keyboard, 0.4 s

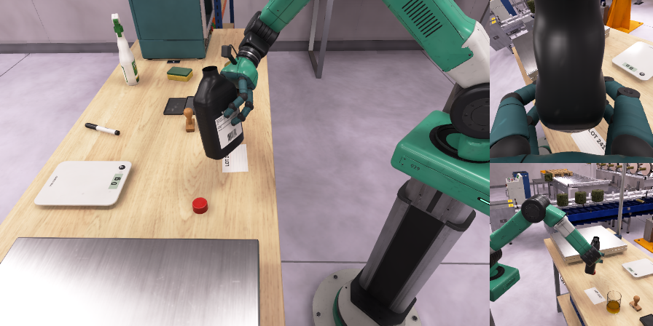R -66 421 645, -42 51 -75, -81 15 56, 50, tips 18 -33 146, 18 33 146, -18 33 146, -18 -33 146. Camera 635, -1 67 74, 100 2 0

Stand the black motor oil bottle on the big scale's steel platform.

> a15 r3 s90 i1 q17 j2 x15
